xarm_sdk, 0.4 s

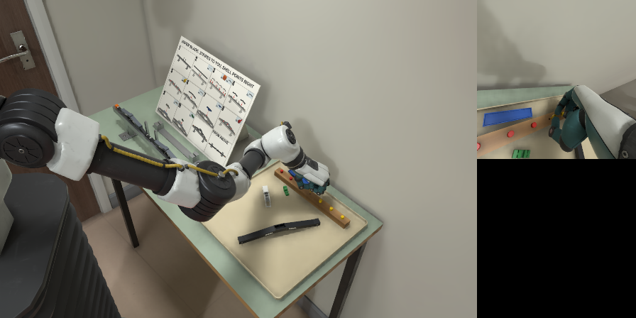R 261 -754 43, -1 -1 -100, -17 -99 1, 0, tips 18 35 106, 19 54 107, 6 43 70, -10 40 63, -20 38 57. Base. Camera -515 -463 916, 73 -7 -68, -10 -100 0
arm.set_servo_cartesian([260.5, -753.7, 42.9, 179.3, 0.3, -9.6])
arm.set_gripper_position(0)
arm.move_thumb(17.8, 34.8, 106.0)
arm.move_index(18.9, 54.0, 107.4)
arm.move_middle(6.3, 43.2, 69.9)
arm.move_ring(-9.9, 39.8, 62.9)
arm.move_little(-20.0, 37.5, 57.1)
base.move(0.0, 0.0, 0.0)

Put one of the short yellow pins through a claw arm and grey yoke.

arm.set_servo_cartesian([263.6, -720.5, 92.0, 169.2, 8.7, 3.2])
arm.move_thumb(18.3, 37.7, 104.2)
arm.move_index(19.3, 50.3, 105.2)
arm.move_middle(6.3, 43.2, 69.8)
arm.move_ring(-10.1, 40.0, 63.0)
arm.move_little(-20.0, 38.1, 56.4)
